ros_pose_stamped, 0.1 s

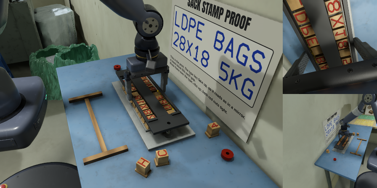R 504 -2 62, 0 0 -100, -98 -20 0, 105. Camera 387 -552 460, 15 80 -59, 98 -18 -1
pose: {position: {x: 0.5043, y: -0.0024, z: 0.0618}, orientation: {x: 0.774, y: -0.634, z: -0.001, w: 0.000}}
gripper: {position: 0.1047}

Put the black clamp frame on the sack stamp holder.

pose: {position: {x: 0.5051, y: -0.0020, z: 0.0611}, orientation: {x: 0.774, y: -0.634, z: -0.001, w: 0.000}}
gripper: {position: 0.0920}
